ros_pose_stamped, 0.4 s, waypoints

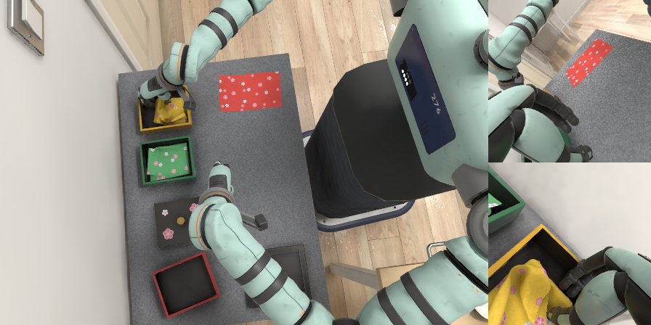R 587 -226 23, 1 0 -100, 99 -17 1, 23, tips 13 21 105, 18 57 106, 3 57 105. L 466 37 123, 0 0 -100, 11 99 0, 26, tips 13 -20 104, 18 -59 105, 3 -59 105. Base. Camera 440 169 918, -3 -21 -98, -97 23 -2
right_pose: {position: {x: 0.5870, y: -0.2261, z: 0.0226}, orientation: {x: 0.765, y: 0.644, z: 0.002, w: 0.002}}
right_gripper: {position: 0.0232}
right_thumb: {thumb_x: 0.0126, thumb_y: 0.0214, thumb_z: 0.1045}
right_index: {index_x: 0.0175, index_y: 0.0571, index_z: 0.1055}
right_middle: {middle_x: 0.0034, middle_y: 0.0573, middle_z: 0.1053}
left_pose: {position: {x: 0.4658, y: 0.0368, z: 0.1235}, orientation: {x: 0.055, y: 0.998, z: 0.001, w: 0.000}}
left_gripper: {position: 0.0263}
left_thumb: {thumb_x: 0.0129, thumb_y: -0.0197, thumb_z: 0.1044}
left_index: {index_x: 0.0177, index_y: -0.0587, index_z: 0.1050}
left_middle: {middle_x: 0.0034, middle_y: -0.0586, middle_z: 0.1051}
base: {forward: 0.0000, left: 0.0000, turn_left: 0.000}

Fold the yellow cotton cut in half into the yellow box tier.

right_pose: {position: {x: 0.5870, y: -0.2284, z: 0.0227}, orientation: {x: 0.781, y: 0.624, z: -0.002, w: 0.001}}
right_gripper: {position: 0.0158}
right_thumb: {thumb_x: 0.0136, thumb_y: 0.0284, thumb_z: 0.1035}
right_index: {index_x: 0.0175, index_y: 0.0520, index_z: 0.1045}
right_middle: {middle_x: 0.0034, middle_y: 0.0552, middle_z: 0.1053}
left_pose: {position: {x: 0.4657, y: 0.0369, z: 0.1235}, orientation: {x: 0.056, y: 0.998, z: 0.001, w: 0.000}}
left_gripper: {position: 0.0261}
left_thumb: {thumb_x: 0.0132, thumb_y: -0.0199, thumb_z: 0.1044}
left_middle: {middle_x: 0.0034, middle_y: -0.0582, middle_z: 0.1050}
base: {forward: 0.0001, left: 0.0001, turn_left: 0.000}
